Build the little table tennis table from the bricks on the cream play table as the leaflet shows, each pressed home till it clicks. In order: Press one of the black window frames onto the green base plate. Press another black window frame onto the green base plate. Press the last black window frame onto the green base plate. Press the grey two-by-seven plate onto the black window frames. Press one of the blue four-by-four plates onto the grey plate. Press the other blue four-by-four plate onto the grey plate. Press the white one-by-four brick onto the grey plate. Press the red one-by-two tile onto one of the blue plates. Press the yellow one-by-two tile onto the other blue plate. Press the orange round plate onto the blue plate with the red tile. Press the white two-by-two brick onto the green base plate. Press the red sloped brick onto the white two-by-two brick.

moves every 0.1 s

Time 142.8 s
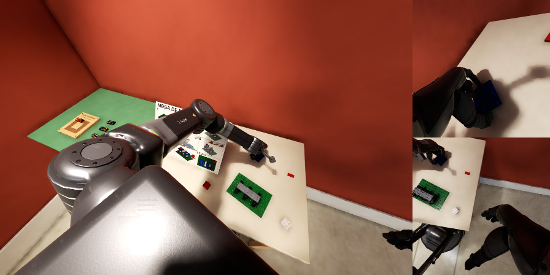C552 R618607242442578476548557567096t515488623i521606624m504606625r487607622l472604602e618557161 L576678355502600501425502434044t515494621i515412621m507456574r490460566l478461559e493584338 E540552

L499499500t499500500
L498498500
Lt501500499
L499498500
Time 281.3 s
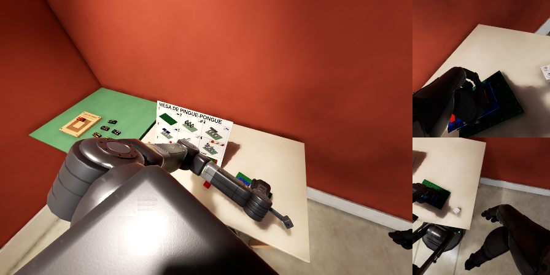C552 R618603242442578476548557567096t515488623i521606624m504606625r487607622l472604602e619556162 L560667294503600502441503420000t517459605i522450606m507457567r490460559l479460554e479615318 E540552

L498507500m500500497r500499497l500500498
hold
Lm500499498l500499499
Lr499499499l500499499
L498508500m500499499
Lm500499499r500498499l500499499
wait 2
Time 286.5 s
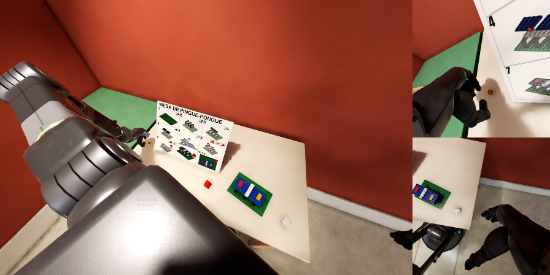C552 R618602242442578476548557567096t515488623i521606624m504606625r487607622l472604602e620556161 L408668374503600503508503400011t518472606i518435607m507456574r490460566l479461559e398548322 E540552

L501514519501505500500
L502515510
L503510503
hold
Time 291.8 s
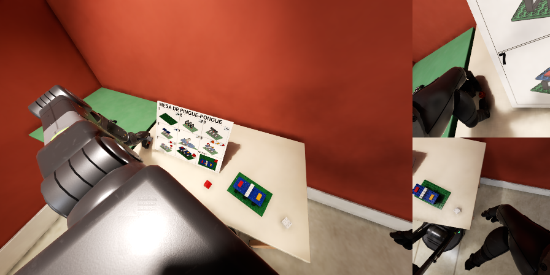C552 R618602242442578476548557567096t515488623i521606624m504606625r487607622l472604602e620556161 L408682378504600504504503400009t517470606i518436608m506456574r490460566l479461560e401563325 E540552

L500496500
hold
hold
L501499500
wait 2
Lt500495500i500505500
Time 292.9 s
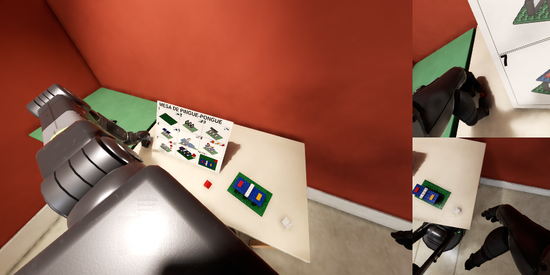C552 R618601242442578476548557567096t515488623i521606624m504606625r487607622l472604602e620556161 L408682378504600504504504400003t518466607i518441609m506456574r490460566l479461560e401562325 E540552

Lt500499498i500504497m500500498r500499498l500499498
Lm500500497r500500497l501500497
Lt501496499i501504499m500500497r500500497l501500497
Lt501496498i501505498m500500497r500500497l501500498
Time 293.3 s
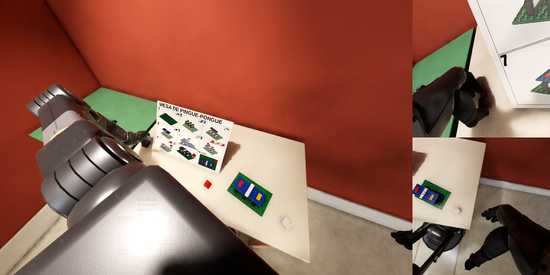C552 R618601242442578476548557567096t515488623i521606624m504606625r487607622l472604602e620556161 L408682378504600504504504400003t518467606i518442608m506456571r490460563l479461557e401562325 E540552

Lt501495498m500500497r500500497l500500498
Li501506497m500500497r500500497l500500498
hold
L501499500m500500497r500500497l501499498
L501498500
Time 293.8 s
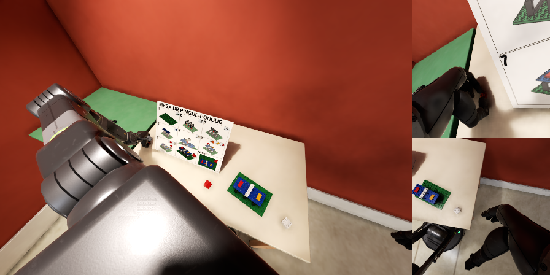C552 R618601242442578476548557567096t515488623i521606624m504606625r487607622l472604602e620556161 L408682378504600504504504400003t518467606i518442608m507456568r490460560l479461554e401562325 E540552

L501497500t500494497m500500497r500499498l500499498
L500495501
L500493501m500499498r499499498l500499499
L501492501
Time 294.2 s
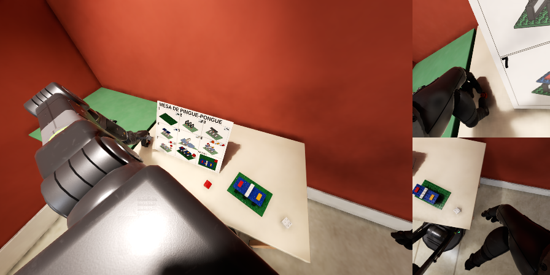C552 R618601242442578476548557567096t515488623i521606624m504606625r487607622l472604602e620556161 L408680378504600504504503400003t518467606i518442608m507456564r490459558l479459552e401561324 E540552

L501493500
L501495500m500500499r500498499l500499499
L501496500
L501496500
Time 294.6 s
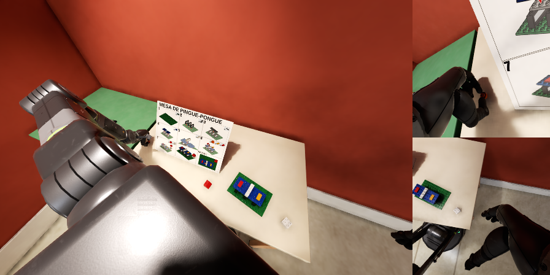C552 R618601242442578476548557567096t515488623i521606624m504606625r487607622l472604602e620556161 L408678378504600504504503400003t518467606i518442608m507455563r490458556l478458551e400559324 E540552

hold
hold
hold
L500494499
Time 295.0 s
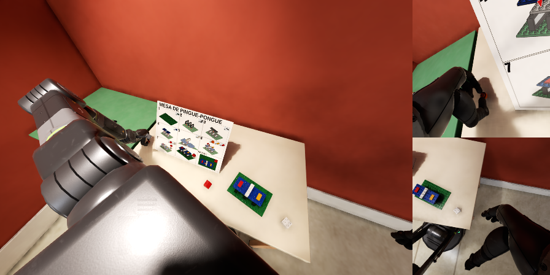C552 R618601242442578476548557567096t515488623i521606624m504606625r487607622l472604602e620556161 L408678378504600504504504400003t518467606i518442608m507455563r490457556l478458551e400558324 E540552

L500488498
L499480495
L499477492
L499479483499498501500
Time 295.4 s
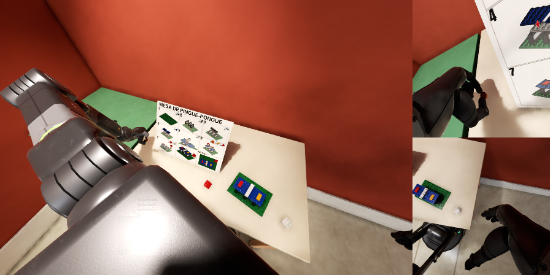C552 R618601242442578476548557567096t515488623i521606624m504606625r487607622l472604602e620556161 L407670376504600504505504400003t518467606i518442608m507455563r490457556l478458551e399551323 E540552

L501485474499495501500
L502490467499493501500
L502492466499492501500
L502494465498492502500
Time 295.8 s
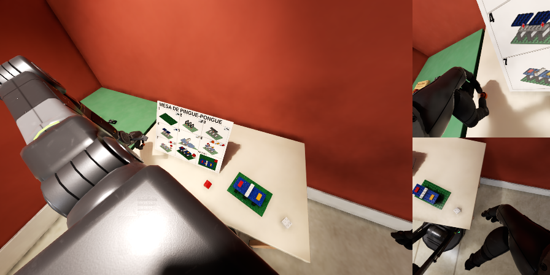C552 R618601242442578476548557567096t515488623i521606624m504606625r487607622l472604602e620556161 L407666363502600503514502401003t518467606i518442608m507455563r490457556l478458551e398544322 E540552

L504495465498493502500
L507495467499493501500
L511494469499494501500
L518495474499498500500
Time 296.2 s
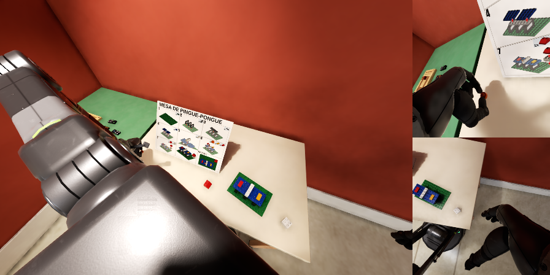C552 R618601242442578476548557567096t515488623i521606624m504606625r487607622l472604602e620556161 L410664350500600501523501403003t518467606i518442608m507455563r490457556l478458551e398541321 E540552

L525497479499503500500
L531499482499506500500
L533498484499506500500
L534497485499505500500
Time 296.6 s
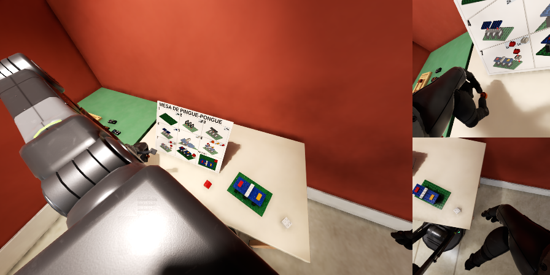C552 R618601242442578476548557567096t515488623i521606624m504606625r487607622l472604602e620556161 L422663342500600500516500401003t518467606i518442608m507455563r490457556l478458551e398542322 E540552

L534497485499505499500
L534498484499506499500
L533498484499506500500
L533499484499506500500
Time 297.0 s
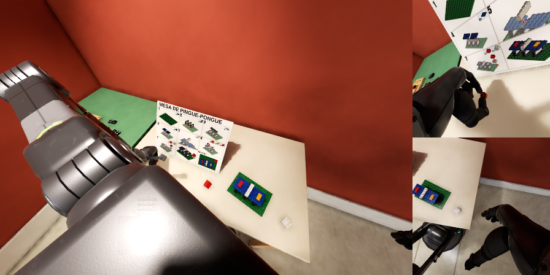C552 R618601242442578476548557567096t515488623i521606624m504606625r487607622l472604602e619556161 L434663336500600499510499400003t518467606i518442608m507455563r490457556l478458551e398547323 E540552

L533499484499505499500
L533499484499505499500
L533498484499505500500
L532498484500506500500
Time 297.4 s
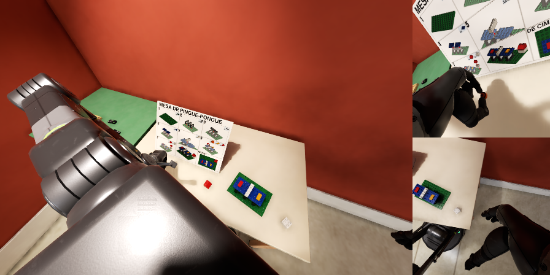C552 R618601242442578476548557567096t515488623i521606624m504606625r487607622l472604602e619556161 L449662329501600498501498400003t518467606i518442608m507455563r490457556l478458551e399554324 E540552

L532498484500506499500
L533498484499505499500
L534498485499505500500
L533499485499506500500
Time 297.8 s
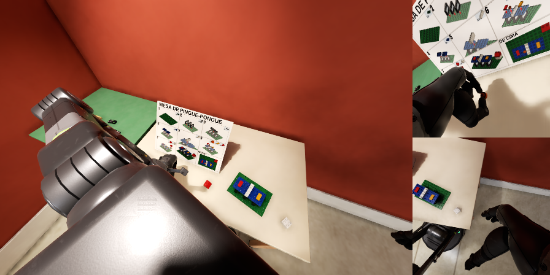C552 R618601242442578476548557567096t515488623i521606624m504606625r487607622l472604602e619556161 L462661322501600497494497400003t518467606i518442608m507455563r490457556l478458551e401565325 E540552

L532499485499506500500
L533499485499505500500
L534499485500505500500
L533499484500506499500e519532502
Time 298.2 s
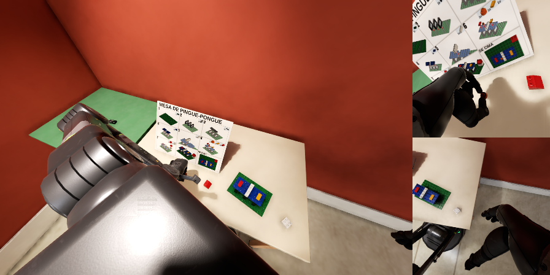C552 R618601242442578476548557567096t515488623i521606624m504606625r487607622l472604602e619556161 L475661316501600497486497401003t518467606i518442608m507455563r490457556l478458551e406578325 E540552

L532498484499506499500
L533497485499505499500
L533498486499505500500
L533498489500507500500
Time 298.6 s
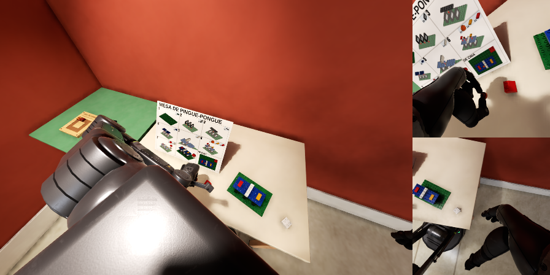C552 R618601242442578476548557567096t515488623i521606624m504606625r487607622l472604602e619556161 L488660310501600495478496402003t518467606i518442608m507455563r490457556l478458551e414590325 E540552

L533499493501508499500
L534498495501509498500
L535496497501509498500
L535496498501509498500e526514505
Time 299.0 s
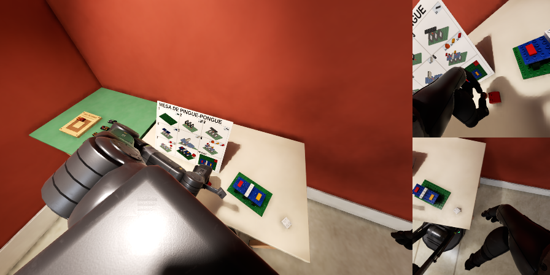C552 R618601242442578476548557567096t515488623i521606624m504606625r487607622l472604602e619556161 L502659308503600497466498406003t518467606i518442608m507455563r490457556l478458551e423599325 E540552

L536496498501509498500
L535497497500510498500
L535496497500510498500
L534497497501509499500t502494497i501505498
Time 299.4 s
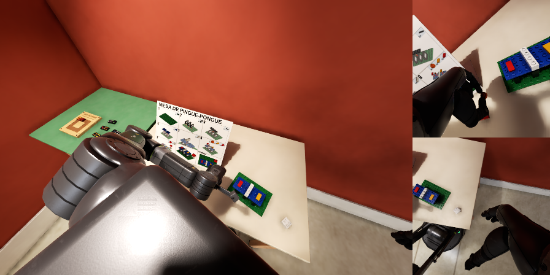C552 R618601242442578476548557567096t515488623i521606624m504606625r487607622l472604602e619556161 L516658307504600497454499411003t518467606i518442608m507455563r490457556l478458551e434604327 E540552

L535497498501509498500
L535497498501509498500e528505505
L535496499501509498500
L535497498501509498500
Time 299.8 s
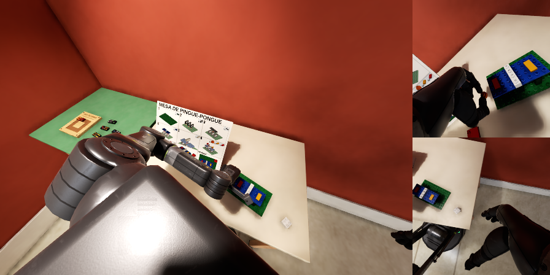C552 R618601242442578476548557567096t515488623i521606624m504606625r487607622l472604602e619556161 L529657306506600498444502417003t519466606i518441609m507455563r490457556l478458551e445607328 E540552

L532500496501508498500
L528505492500505499500
L521510489
L515511490
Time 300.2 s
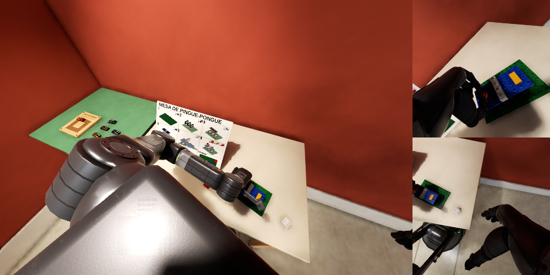C552 R618602242442578476548557567096t515488623i521606624m504606625r487607622l472604602e619556161 L542660302507600498438502421003t519466606i518441609m507455563r490457556l478458551e455610326 E540552

L509509492
L505505496
hold
L499499500
hold
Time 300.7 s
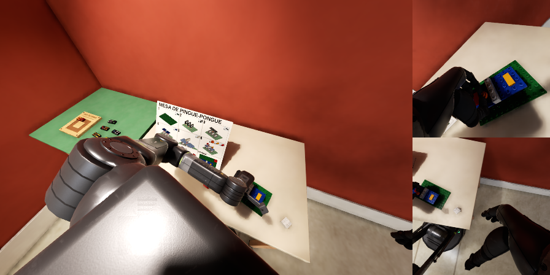C552 R618602242442578476548557567096t515488623i521606624m504606625r487607622l472604602e619556161 L544662301507600498438503421003t519466606i518441609m507455563r490457556l478458551e458612324 E540552

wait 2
Lt500495498i501506497
hold
L499500501
L498500502
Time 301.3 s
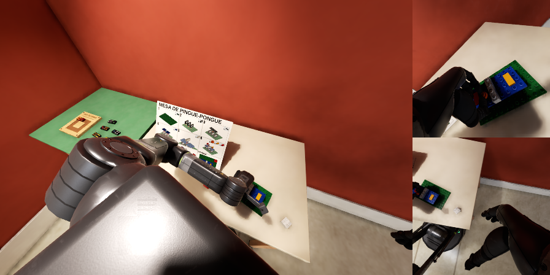C552 R618602242442578476548557567096t515488623i521606624m504606625r487607622l472604602e619556161 L544662301507600498438503421003t519466606i518442609m507455563r490457556l478458551e458612324 E540552

hold
hold
hold
L500500500
L500501500
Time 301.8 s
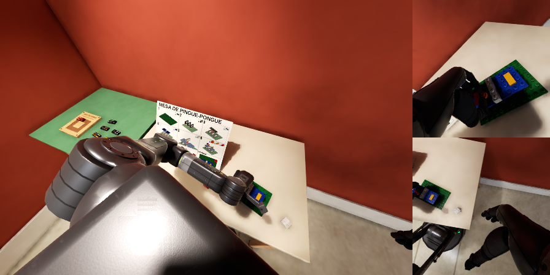C552 R618602242442578476548557567096t515488623i521606624m504606625r487607622l472604602e619556161 L543662301507600498438503421003t519466606i518442609m507455563r490457556l478458551e457612324 E540552

L500502500
L501502500e503499502
L501503501501500500500
L501503502
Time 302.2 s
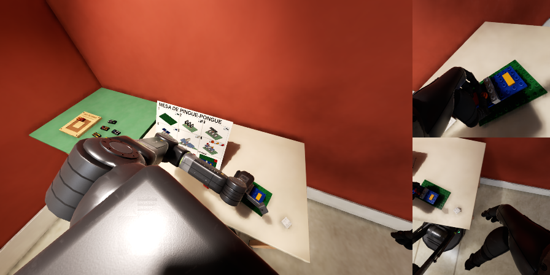C552 R618602242442578476548557567096t515488623i521606624m504606625r487607622l472604602e619556161 L544663301507600498438503421003t519466606i518442609m507455563r490457556l478458551e458612325 E540552

L500504502
L500503501
L500502501
L500501500
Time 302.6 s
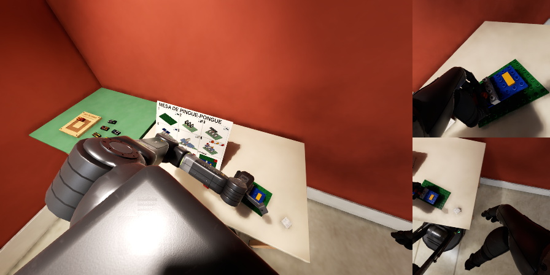C552 R618601242442578476548557567096t515488623i521606624m504606625r487607622l472604602e619556161 L545665302507600499438503421003t519466606i518442609m507455563r490457556l478458551e459612324 E540552

hold
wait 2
L499500501
hold
L499501501
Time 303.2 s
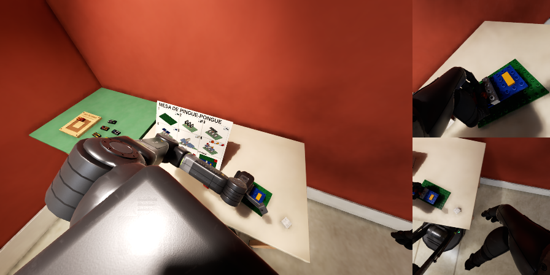C552 R618601242442578476548557567096t515488623i521606624m504606625r487607622l472604602e619556161 L545665302507600499438503421003t519466606i518442609m507455563r490457556l478458551e459612324 E540552

hold
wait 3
L500500501
L500501500
L500502500
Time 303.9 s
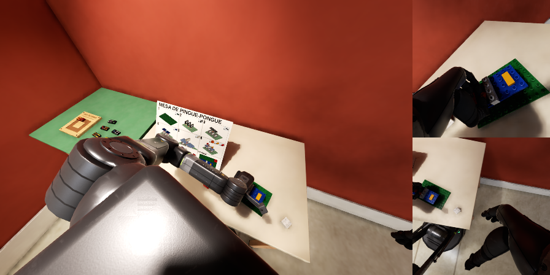C552 R618601242442578476548557567096t515488623i521606624m504606625r487607622l472604602e619556161 L545666302507600499438503421003t519466606i518442609m507455563r490457556l478458551e459612324 E540552

L499503500
L499503500
L499503500t499495498i501506496
hold
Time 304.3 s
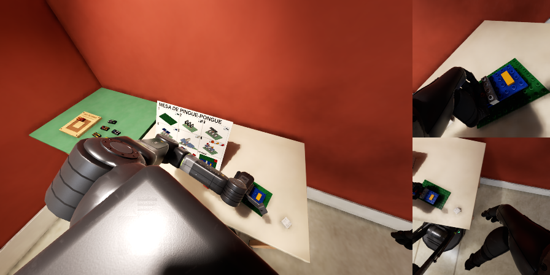C552 R618601242442578476548557567096t515488623i521606624m504606625r487607622l472604602e619556161 L545667302507600499438503421003t518466606i518442608m507455563r490457556l478458551e459613324 E540552

hold
hold
hold
L499502500
